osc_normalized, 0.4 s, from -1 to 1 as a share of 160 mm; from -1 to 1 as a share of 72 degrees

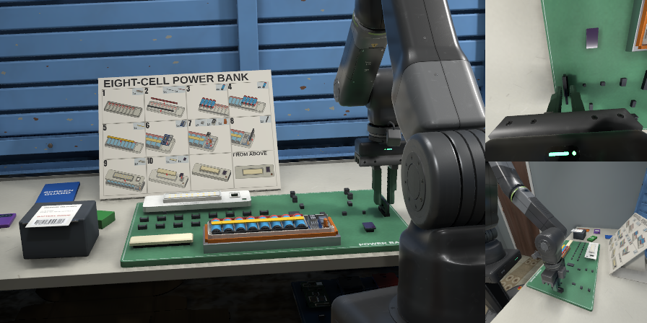R 539 -156 45, 0 0 -100, 23 97 0, 16. Camera -613 470 476, 93 -27 -26, -29 -96 -4

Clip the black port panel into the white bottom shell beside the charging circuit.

[0.000, 0.000, 0.000, 0.000, 0.000, 0.000, 1.00]
